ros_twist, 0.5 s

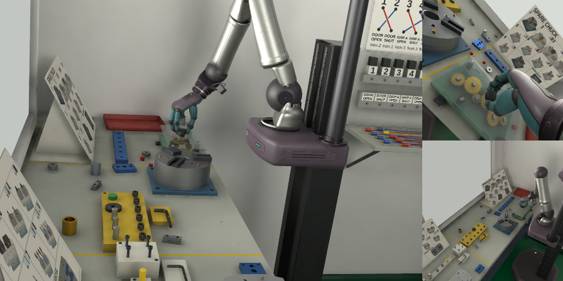R 343 -169 82, 1 0 -100, 97 23 1, 19, tips 15 27 124, 24 61 125, 6 62 125, -10 43 56, -22 42 51. Base. Camera 741 1627 631, -26 -92 -30, -97 23 11

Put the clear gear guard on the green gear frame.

twist: {linear: {x: 0.000, y: 0.000, z: -0.013}, angular: {x: 0.00, y: 0.00, z: 0.00}}
gripper: {position: 0.005}
thumb: {thumb_x: 0.000, thumb_y: 0.000, thumb_z: 0.000}
index: {index_x: 0.000, index_y: 0.000, index_z: 0.000}
middle: {middle_x: 0.000, middle_y: 0.000, middle_z: 0.000}
ring: {ring_x: 0.000, ring_y: 0.000, ring_z: 0.000}
little: {little_x: 0.000, little_y: 0.000, little_z: 0.000}
cmd_vel: {linear: {x: 0.000, y: 0.000}, angular: {z: 0.000}}
